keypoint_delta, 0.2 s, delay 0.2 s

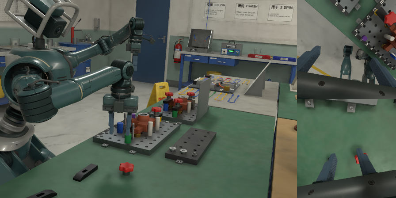R -74 349 956, 1 100 0, 100 -1 -8, 44. L -58 204 1493, 0 100 0, 7 0 -100, 110. Base. Camera 467, 2 24 97, 100 -7 0

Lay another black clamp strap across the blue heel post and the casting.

R441523442503501512498501485 B500500500
